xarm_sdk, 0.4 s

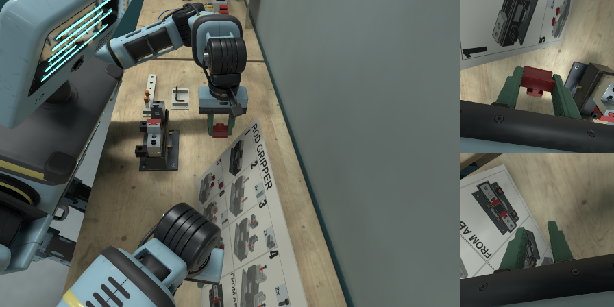R 441 -281 126, -1 0 -100, -100 9 1, 30. L 475 66 206, 0 0 -100, -99 -12 0, 39. Base. Camera 475 -436 694, 5 65 -75, 100 3 9
right.set_servo_cartesian([440.8, -280.7, 126.2, 179.7, 0.0, -94.9])
right.set_gripper_position(233)
left.set_servo_cartesian([475.2, 66.1, 206.0, -179.8, -0.1, -82.9])
left.set_gripper_position(302)
base.move(0.0, 0.0, 0.0)

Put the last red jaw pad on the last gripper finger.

right.set_servo_cartesian([440.6, -280.7, 126.3, 179.7, 0.0, -94.9])
left.set_servo_cartesian([451.3, 5.1, 204.0, -179.9, -0.3, -83.0])
left.set_gripper_position(0)
base.move(-0.1, 0.2, 0.0)
